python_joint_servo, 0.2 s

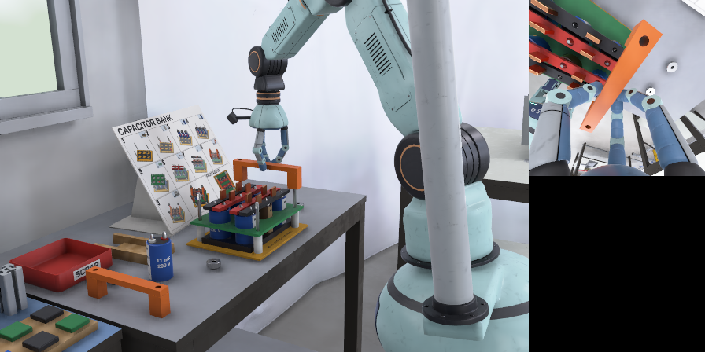R joints 27 20 97 5 55 60, 436 -223 164, 1 0 -100, 0 -100 0, 15, tips 0 -31 147, 6 4 146, -6 4 146. Torso joints 270. Base. Camera -218 948 493, 48 -84 -26, -87 -49 -2
arm.servo_j([0.475, 0.352, 1.692, 0.087, 0.968, 1.055])
arm.gripper.move(0.015)
arm.move_thumb(0.000, -0.031, 0.147)
arm.move_index(0.006, 0.004, 0.146)
arm.move_middle(-0.006, 0.004, 0.146)
torso.move(0.270)
base.move(0.000, 0.000, 0.000)

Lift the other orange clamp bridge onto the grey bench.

arm.servo_j([0.482, 0.335, 1.635, 0.084, 1.047, 1.055])
arm.gripper.move(0.000)
arm.move_thumb(0.000, -0.019, 0.143)
arm.move_index(-0.005, -0.003, 0.138)
arm.move_middle(0.004, -0.003, 0.139)
